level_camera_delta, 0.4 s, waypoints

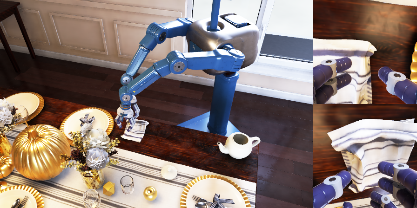R -183 1156 1128, 5 89 -45, 96 -16 -22, 34, tips 0 -26 146, 12 25 147, -12 25 146. L -209 1156 1048, -11 99 -12, -96 -7 26, 34, tips 0 26 146, 12 -25 147, -12 -25 147. Camera 1220, -1 68 73, 100 2 0

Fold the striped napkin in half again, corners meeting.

R500542500502501505501t500500500i500500500m500500500 L502540499500500500501t500500500i500500500m500500500
